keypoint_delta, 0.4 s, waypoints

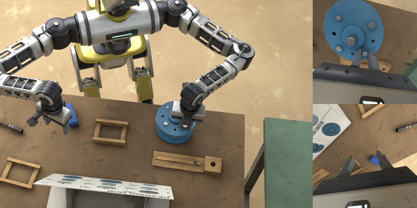R -257 1505 849, 0 100 0, -87 0 49, 65. L 193 1571 904, 0 100 1, 99 0 -14, 20. Base. Camera 2466, 5 84 53, 100 -6 0

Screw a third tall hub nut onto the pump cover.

L500500500500500512501500488 B500500500
